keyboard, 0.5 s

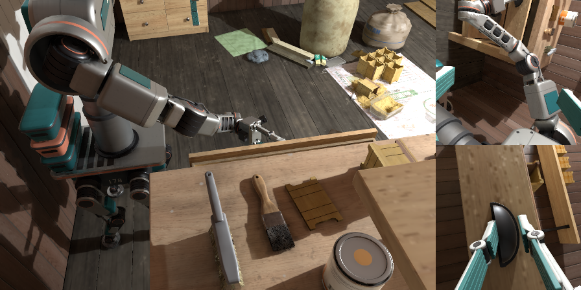R 177 838 790, 61 -25 -75, -4 -96 28, 31. L -105 551 1207, 13 53 -84, 8 -85 -52, 144. Camera 884, -3 72 69, 100 4 0

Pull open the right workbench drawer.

R> a2 w10 x31
